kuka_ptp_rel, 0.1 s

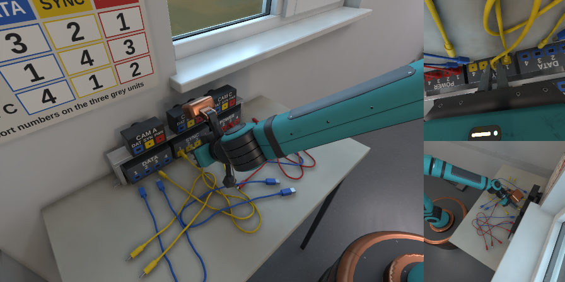R joints -52 7 118 105 -27 -85, 595 526 46, 75 25 -61, -31 95 0, 11. Camera 131 655 506, 70 -26 -66, -37 -93 -3

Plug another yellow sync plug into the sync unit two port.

PTP_REL {A1 0.17, A2 0.24, A3 -0.17, A4 -0.19, A5 0.15, A6 0.10}
GRIP(0.0)
